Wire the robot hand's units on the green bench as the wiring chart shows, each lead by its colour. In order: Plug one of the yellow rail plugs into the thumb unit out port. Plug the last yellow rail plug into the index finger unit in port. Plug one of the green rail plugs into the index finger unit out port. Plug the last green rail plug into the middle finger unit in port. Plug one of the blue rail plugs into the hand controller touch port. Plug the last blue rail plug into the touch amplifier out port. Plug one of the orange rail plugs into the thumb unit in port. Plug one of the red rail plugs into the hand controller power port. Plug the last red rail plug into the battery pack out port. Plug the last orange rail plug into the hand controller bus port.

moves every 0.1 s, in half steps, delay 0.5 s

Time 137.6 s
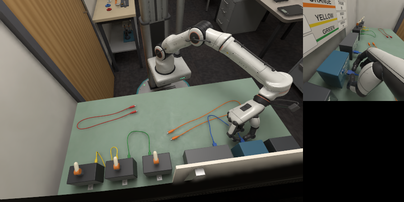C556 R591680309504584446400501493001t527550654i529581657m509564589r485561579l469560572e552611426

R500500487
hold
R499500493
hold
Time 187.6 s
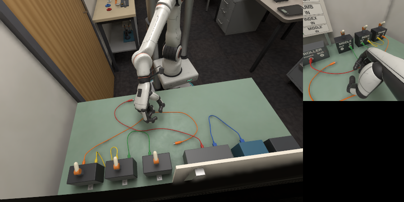C556 R491671343551583480447512416012t524543655i525591657m509562605r486557594l470555585e521580471

R417506556496456501500
R415508557498458501500
R417508556500462500500
R418510557499466498500
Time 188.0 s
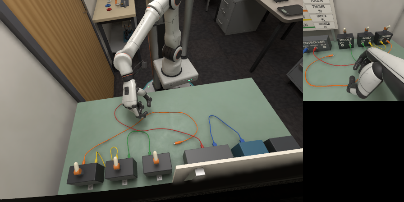C556 R475671353553584492474506404012t524543655i525591657m509562605r486557594l470555585e513580462

R422514554499470498500
R436522548500476500500
R455530540502482499500
R479532525
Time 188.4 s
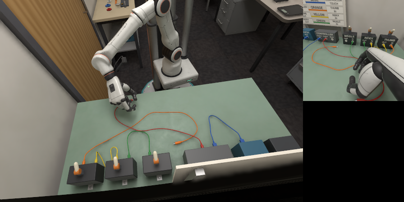C556 R456673366553585504504502400012t524543655i525591657m509562605r486557594l470555585e497584453

R496530511503496500500
R507518502
hold
R503500500
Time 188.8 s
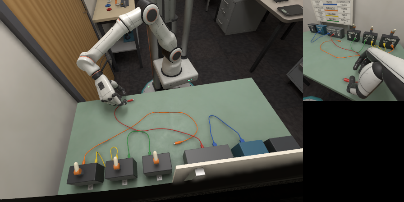C556 R442677377552585510521499402012t524543655i525591657m509562605r486557594l470555585e483590450

hold
hold
hold
hold
